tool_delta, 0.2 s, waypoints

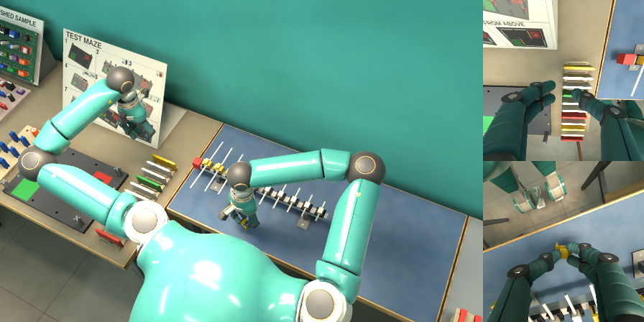R -56 1200 629, -1 100 0, -71 -1 71, 7, tips 0 -12 145, 12 12 146, -12 12 146. L -365 1094 872, 0 100 0, 88 0 -48, 24, tips 0 21 146, 12 -20 147, -12 -20 147. Base. Camera 1262, -4 82 57, 100 5 0

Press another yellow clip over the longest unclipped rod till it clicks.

R480501462500500490493t500510496i500493498m500493498 L500500500500500500499t500501500i500501500m500500500 B500500500
